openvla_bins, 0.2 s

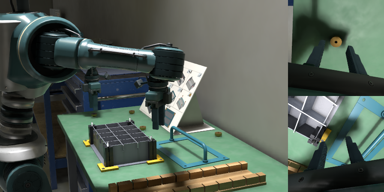R 50 96 1403, 2 97 23, 43 -22 88, 40. L -237 50 1915, 3 97 23, 41 20 -89, 46. Base. Camera 529, -3 -97 -23

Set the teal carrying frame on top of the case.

145 127 133 128 157 135 94 128 128 128 128 128 128 106 128 128 128
